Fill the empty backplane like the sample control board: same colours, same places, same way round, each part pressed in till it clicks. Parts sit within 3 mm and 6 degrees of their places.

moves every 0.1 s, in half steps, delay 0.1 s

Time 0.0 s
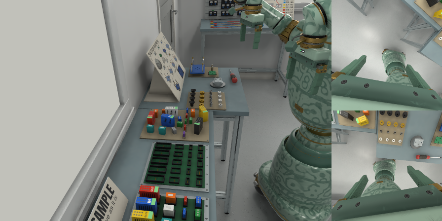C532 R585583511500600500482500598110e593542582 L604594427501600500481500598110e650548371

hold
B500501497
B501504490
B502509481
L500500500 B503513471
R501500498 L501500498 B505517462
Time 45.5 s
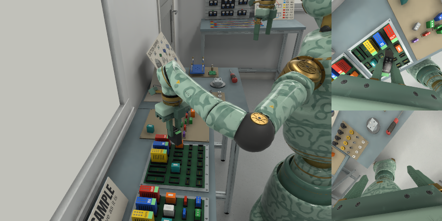C532 R608583537500600500570500571110e671542571 L498629413501600501578499562021e547589361

L439524404497444501500
L449540420499442502500
L464552443499444502500
L478550464499448502500
L490540484499454502500
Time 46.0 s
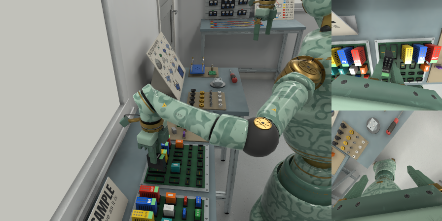C532 R608583537500600500570500571110e671542571 L483638391501600501536499593021e549590360

L498522495499472502500
L499506497
hold
hold
hold
L502506501
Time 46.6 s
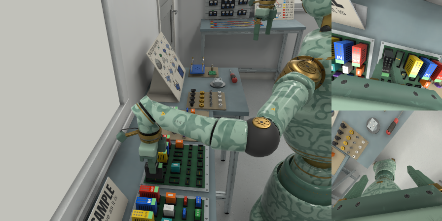C532 R608583537500600500570500571110e671542571 L482643389500600500515500599021e549590360

L502512501
L500514500
L501510498500502500500
L501506498500498500500
L501506498500494500500
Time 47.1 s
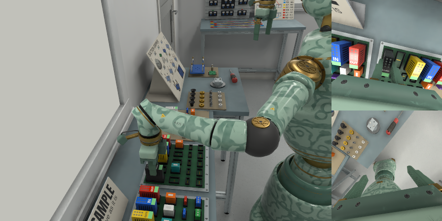C532 R608583537500600500570500571110e671542571 L482646389500600500515500599021e549590360

hold
L500506500498500499500
L500520500e497510505
L501530498e499512502
L499528497e503506499
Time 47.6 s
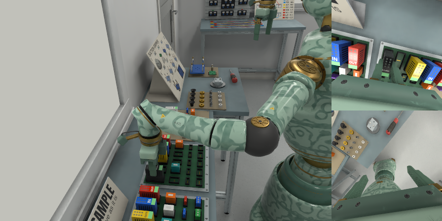C532 R609583537500600500570500571110e671542571 L482647389500600499514501599021e548591360

Le500502500
L499522497501500498500
hold
L501518498
L501508498
L501496498500500500500
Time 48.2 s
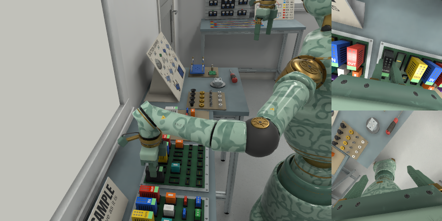C532 R609583537499600500570500571110e671542571 L482648389500600500514500599021e548592360

L501494498
hold
hold
hold
L500494500498500499510
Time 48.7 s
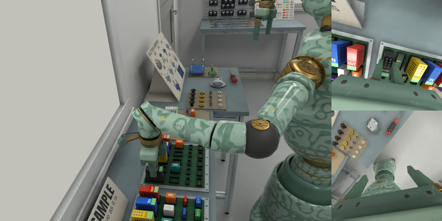C532 R608583537500600500570500571110e671542571 L482648389500600500514500599021e549592360

L500494500498500499509
hold
hold
L503496499
L503478499502500501500
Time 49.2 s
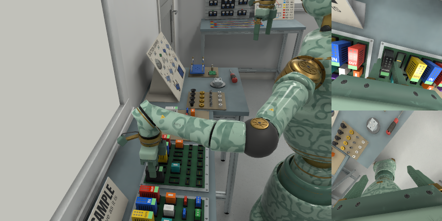C532 R608583537500600500570500571110e671542571 L482647389500600499514501599030e548591360

L502458505
L506454528
L510462555
L514476583500498500500
L516492605
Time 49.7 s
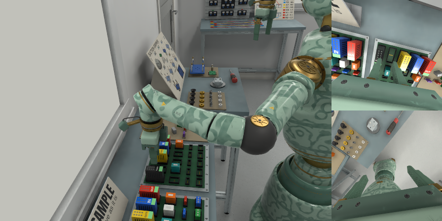C532 R608583537500600500570500571110e671542571 L484637398500600500513500599030e547590361

L518498615
L519500617501498498500
L521500616
L520500614
L520498616e454476564
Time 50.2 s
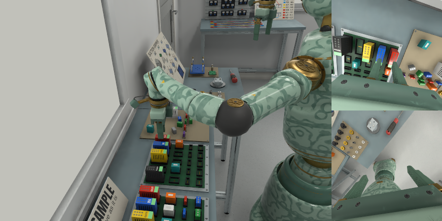C532 R608583537500600500570500571110e671542571 L489637429500600500512500599030e537584371

L518498615502498501500e457472570
L519498617e460470578
L519500613500498500500
L519502613
L517504612
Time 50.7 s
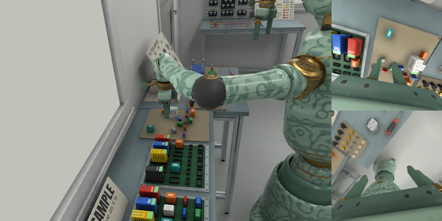C532 R608583537500600500570500571110e671541571 L494638461500600499510501599030e525577392

L516508600503498499500
L515512584
L509516556
L504520531502498501500
L502512514
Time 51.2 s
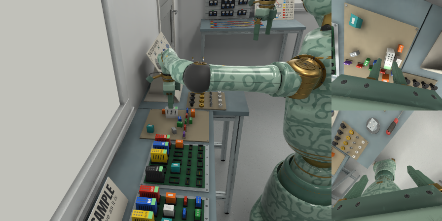C532 R608583537500600500570500571110e671541571 L498641483501600499509501600030e520576414

hold
hold
hold
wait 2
L498512499
L499524497499500502500
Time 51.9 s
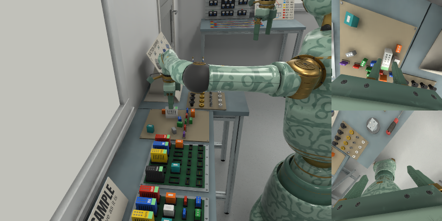C532 R608583537500600500570500571110e671541571 L498643484501600500508500600030e520577415

L501528498
L501524498
L500514500
L500506500502500501470
hold
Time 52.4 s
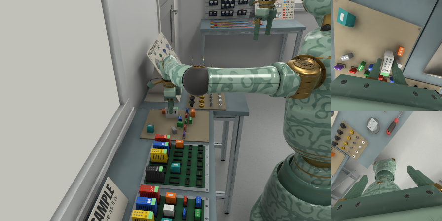C532 R608583537500600500570500571110e671541571 L498649484500600499508501600030e520579416

hold
hold
L501496498
L501478498
L501454498
L502424492
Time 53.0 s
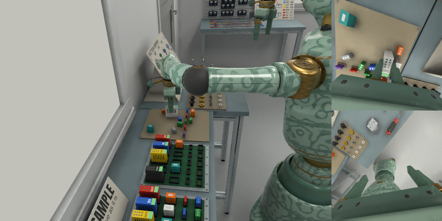C532 R608583537500600500570500571110e671541571 L498646484500600500508500600021e520579415

L500406482498502499500
L493412456
L489428429500502500500
L486458405
L483486388498502499500
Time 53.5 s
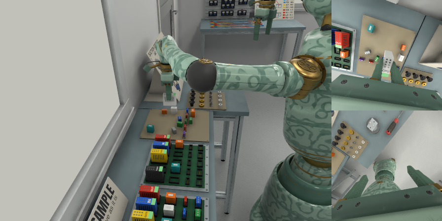C532 R608583537500600500570500571110e671541571 L496625472499600501510499600021e522571406

L482498385
L482500385498502499500
L481500383
L481500383
L481500383498502499500
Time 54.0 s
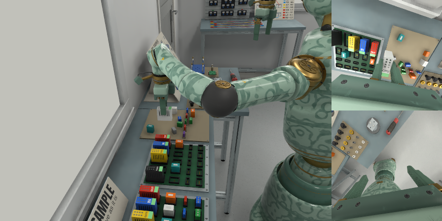C532 R608583537500600500570500571110e671541571 L491624441500600501511499599021e530577382

L482500385
L483498384
L483502384500502500500e540534457
L484524395e536536465
L486550410e532532472
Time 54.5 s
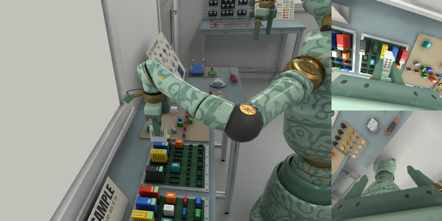C532 R608583537500600500570500571110e671542571 L486625410500600501513499599021e541585367

L491566444497502501500e525526481
L497572476
L499562493
L501544498
L503522499
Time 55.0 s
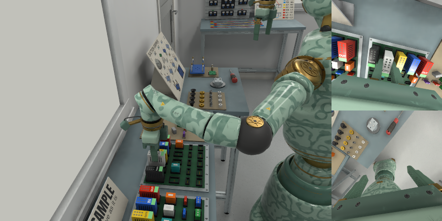C532 R608583537500600500570500571110e671542571 L483642400500600500514500599021e546591362

L501506498
hold
hold
hold
L500504500
L500510500
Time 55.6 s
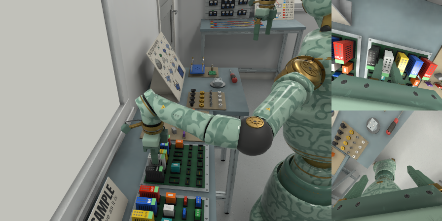C532 R608583537500600500570500571110e671542571 L484644400500600500514500599021e546591362

L500512500500502500500
L500510500500504500500
L501506498500498500500
L501506498500494500500
hold
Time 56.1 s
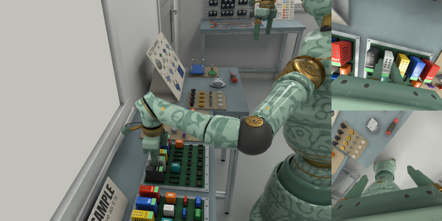C532 R608583537500600500570500571110e671542571 L483646400500600500514500599021e546591362

L501508498500502500500
L501520498
L501530498
L501528498
hold
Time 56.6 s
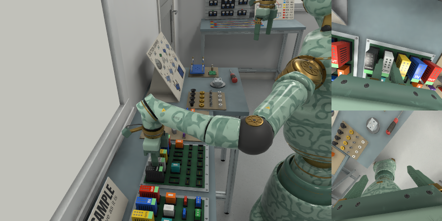C532 R609583537499600500570500571110e671542571 L483648400499600500515500599021e546591362

hold
L501508498
L501498498500500500500
L500494500
hold
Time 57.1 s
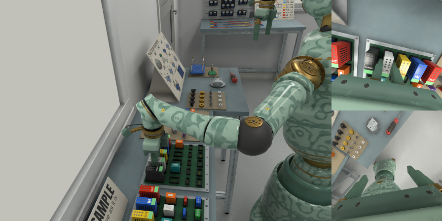C532 R608583537500600500570500571110e671542571 L483648400500600500515500599021e546591362

hold
hold
L500494500500500500510
L500494500500500500508
hold
L503500499
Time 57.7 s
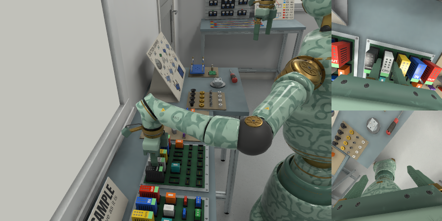C532 R608583537500600500570500571110e671542571 L483647400499600500515500599029e546591362

L503498499
L503476499
L500454504
L496446525500502500500
L491450552501504498500
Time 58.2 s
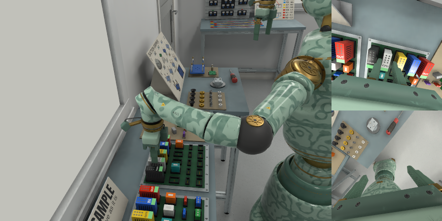C532 R608583537500600500570500571110e671542571 L483641401499600500515500599029e546591362

L487470588499506497500
L483490613498508499500
L480498622500510500500
L480502622502510501500e446458580
L481508621502510501500e450460589
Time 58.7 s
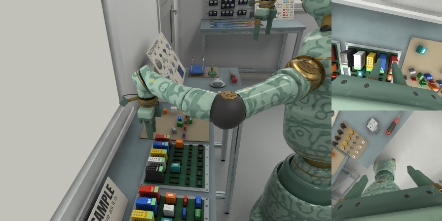C532 R608583537500600500570500571110e671542571 L479636428501600500522500598029e533582376

L480512618502508501500
L482528605502508501500
L486540585501510503500
L492544547501510503500
L496540521502508501500
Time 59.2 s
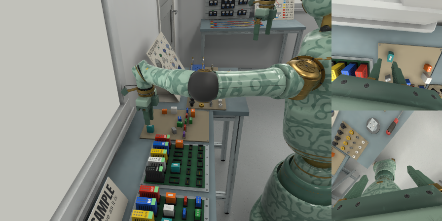C532 R608583537500600500570500571110e671542571 L475643455501600499530501595029e522576400

L499524506
hold
hold
hold
hold
L500510500500498500500
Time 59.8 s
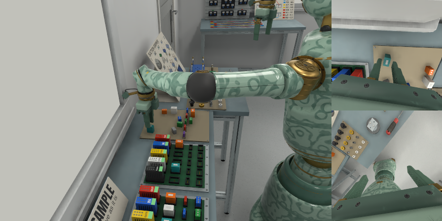C532 R608583537500600500570500571110e671542571 L474647457501600500533500594029e521578403

L503520499500496500500
L503522499
L500518500
L500512500
L500506500502500501471
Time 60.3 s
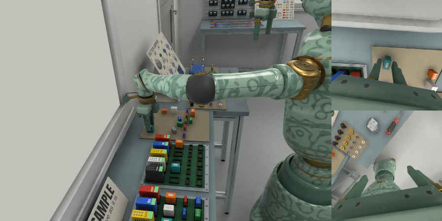C532 R608583537500600500570500571110e671542571 L474652457501600500531500595029e521580404

hold
hold
hold
L503494499
L504476497500498500500
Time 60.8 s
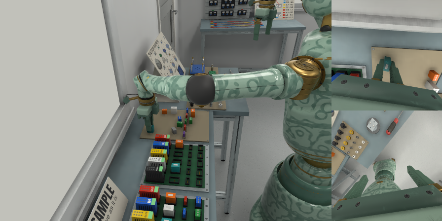C532 R608583537500600500570500571110e671542571 L474653457500600501531499595017e521580404

L503454495500496500500
L510432485500494500500
L518416469498494499500e516466459
L531422444498494499500
L545436422498494499500
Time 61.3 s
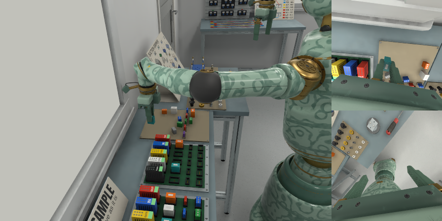C532 R608583537500600500570500571110e671542571 L477636452499600501527500596017e523575397

L553458406499494497500
L554480399499494497500
L556498399499494497500
L556510399498494499500
L555528402498494499500
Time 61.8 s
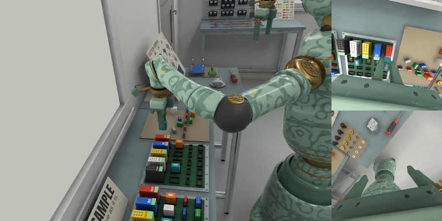C532 R608583537500600500570500571110e671542571 L491629426499600501521499598017e536582372

L549546413497494496500e568568442
L536562433497494496500
L524570458498494499500
L514560478
L506542492500496500500
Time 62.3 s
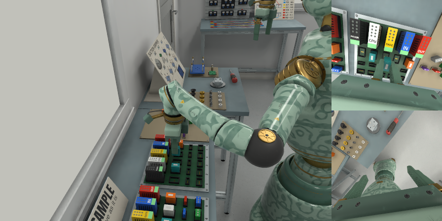C532 R608583537500600500570500571110e671542571 L501644408500600500516500599017e552598358

L502522496
hold
hold
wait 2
L500506500e499506502
L500510500e499506502
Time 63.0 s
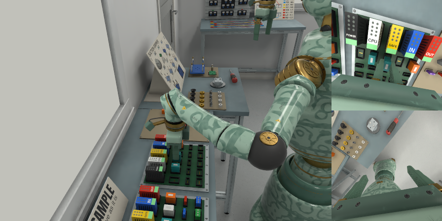C532 R608583537500600500570500571110e671542571 L501648407500600500514500599017e554599357

L500512500500504500500e499504502
L500510500500506500500e499504502
L501506498500498500500e499502502
L501504498500488500500e499502502
L501504498500492500500
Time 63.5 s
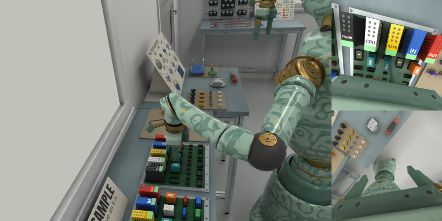C532 R609583537500600500570500571110e671542571 L501650408500600500516500599017e553600358

L501508498500502500500
L501518498
L501528498e498490499
L501528498
L501520498501502498500
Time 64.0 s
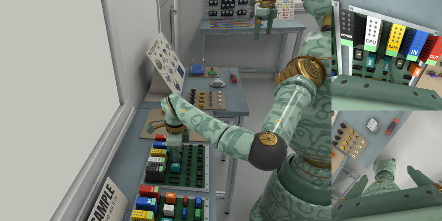C532 R609583537499600500570500571110e671542571 L501652408500600500514500599017e553599357

L501518498
hold
L501516498
L501506498500500500500
L501496498
hold
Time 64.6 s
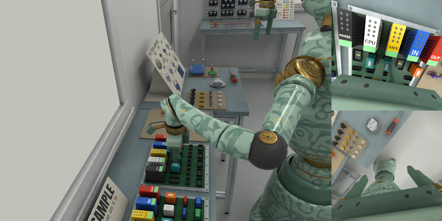C532 R609583537500600500570500571110e671542571 L501652408500600500514500599017e554599357

L500494500
hold
hold
L500496500500500500510
L500496500499500502509
hold
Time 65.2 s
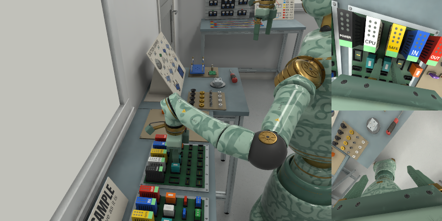C532 R608583537500600500570500571110e671542571 L501652408500600500514500599027e554599357

L503500499
L503488499
L502466501501500498500
L500452522
L500450556
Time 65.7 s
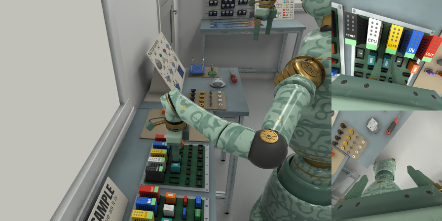C532 R608583537500600500570500571110e671542571 L501647408500600500514500599026e554598357

L500460588
L500476606500502500500
L500488614
L500494614500502500500
L500498614e439448584
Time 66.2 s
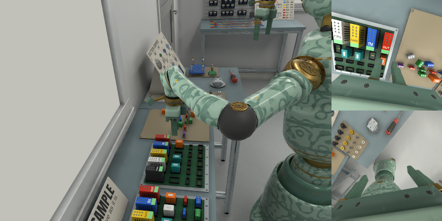C532 R608583537500600500570500571110e671542571 L501639435500600500515501599026e538586369

L499500616e444446593
L498498618502502501500
L498498618
L499502616503502499500
L499506616
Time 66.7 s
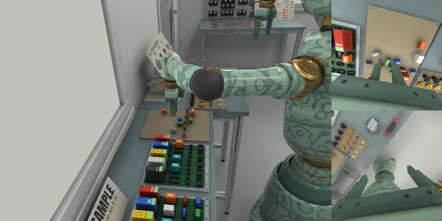C532 R608583537500600500570500571110e671542571 L501640467500600499517501599026e524573396

L501514608502502501500
L500522592
L499528567
L498530539504502502500
L497524519
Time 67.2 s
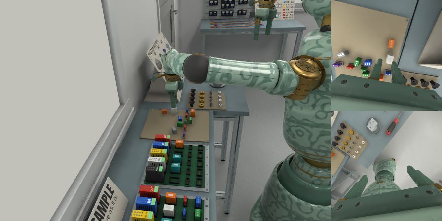C532 R608583537500600500570500571110e671542571 L501644490501600499518501598026e520572422

hold
hold
hold
hold
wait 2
L501510498
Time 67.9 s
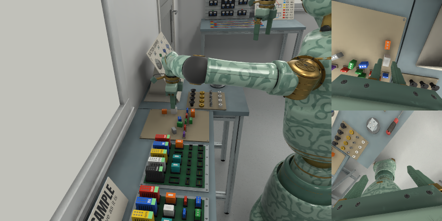C532 R608583537500600500570500571110e671542571 L501648492500600500519500598026e520574424

L501520498
L501522498
L500520500
L500512500500498500500
L501506498500498500474
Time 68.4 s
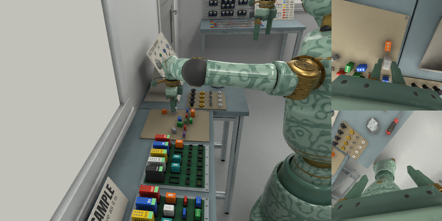C532 R608583537500600500570500571110e671542571 L501652492500600500519500598026e520576425

hold
hold
hold
L500496500
L501478498
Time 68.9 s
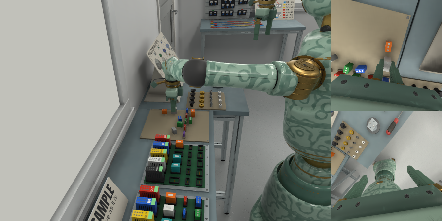C532 R608583537500600500570500571110e671542571 L501653492500600500518500598017e520577425

L502456492e503472490
L503436472
L503428450
L504436421498498499500
L504454401498498499500
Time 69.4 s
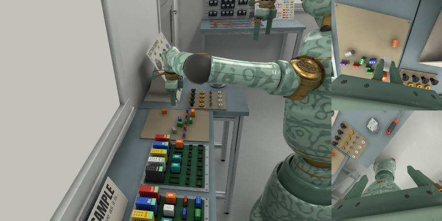C532 R608583537500600500570500571110e671542571 L501639484500600501518499598017e521570417

L504474392
L504488387
L505494384498498499500
L505498386
L505502386
